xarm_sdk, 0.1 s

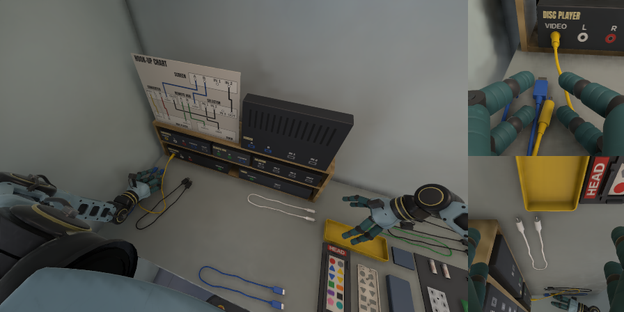R 515 -192 922, -4 50 -87, -100 -8 0, 112, tips 19 -66 131, 19 66 131, -19 66 131, -19 -66 131. L 410 554 838, 94 14 -31, 15 -99 0, 20, tips 18 18 131, 19 -18 131, -19 -18 131, -19 18 131. Base. Head 26 49. Camera 124 35 1520, 59 29 -75, 43 -90 0
right.set_servo_cartesian([515.3, -192.3, 922.1, 179.8, 30.0, -85.4])
right.set_gripper_position(850)
right.move_thumb(18.6, -65.9, 131.2)
right.move_index(18.6, 65.7, 131.2)
right.move_middle(-18.6, 65.7, 131.2)
right.move_ring(-18.6, -65.7, 131.2)
left.set_servo_cartesian([409.5, 553.9, 838.4, 179.4, -72.0, 9.0])
left.set_gripper_position(154)
left.move_thumb(18.2, 18.4, 130.7)
left.move_index(18.6, -18.0, 131.1)
left.move_middle(-18.6, -18.0, 131.0)
left.move_ring(-18.6, 18.1, 131.1)
base.move(0.0, 0.0, 0.0)
head.move(25.7, 48.7)

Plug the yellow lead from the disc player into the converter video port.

right.set_servo_cartesian([515.2, -192.5, 922.1, 179.7, 30.0, -85.4])
left.set_servo_cartesian([410.1, 552.8, 833.0, 179.6, -71.9, 9.0])
left.set_gripper_position(153)
left.move_thumb(18.1, 18.5, 130.6)
left.move_index(18.6, -18.1, 131.1)
left.move_middle(-18.6, -17.6, 131.2)
left.move_ring(-18.6, 17.9, 131.4)
